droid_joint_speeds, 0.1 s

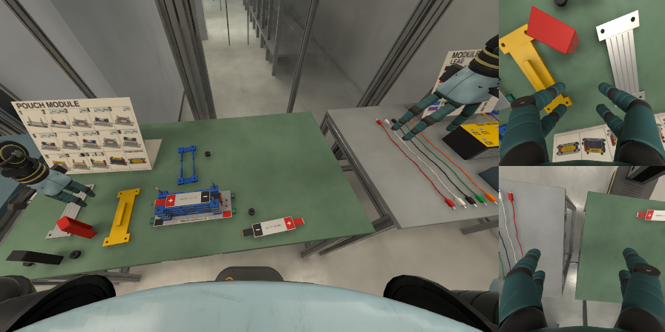R joints 90 73 -65 90 -90 115 92, 449 -439 340, 0 0 -100, -25 97 0, 112, tips 19 -66 131, 19 66 131, -19 66 131, -19 -66 131. L joints 54 94 -73 87 -86 71 70, 364 575 104, 0 -1 -100, 22 98 -1, 46, tips 19 31 131, 19 -31 131, -19 -31 131, -19 31 132. Torso joints 781. Base. Head 0 54. Camera 126 0 621, 58 0 -81, 0 -100 0

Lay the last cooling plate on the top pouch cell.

[0.00, 0.00, 0.00, -0.01, 0.00, 0.00, 0.00, 0.00, 0.000, 0.000, 0.000, 0.000, 0.000, 0.000, 0.000, 0.000, 0.000, 0.000, 0.000, 0.000, -0.09, -0.14, -0.04, -0.61, 0.16, -0.06, -0.02, 0.59, 0.000, 0.000, 0.000, 0.000, 0.000, 0.000, 0.000, 0.000, 0.000, 0.000, 0.000, 0.000, 0.000, 0.000, 0.000, 0.00, 0.00, 0.00]
